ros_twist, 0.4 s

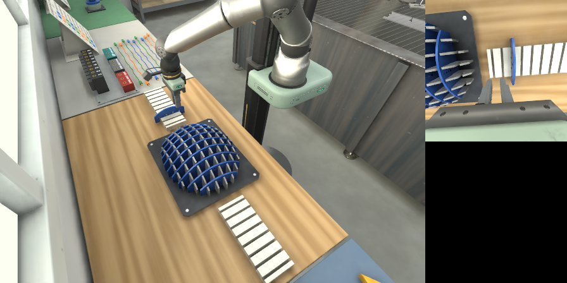R -49 -495 108, 1 0 -100, -100 -1 -1, 16. Base. Camera 662 -721 674, -59 32 -74, 49 87 -2

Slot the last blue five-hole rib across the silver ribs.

twist: {linear: {x: -0.110, y: 0.006, z: -0.029}, angular: {x: 0.00, y: 0.00, z: 0.00}}
gripper: {position: 0.016}
cmd_vel: {linear: {x: 0.000, y: 0.000}, angular: {z: 0.000}}
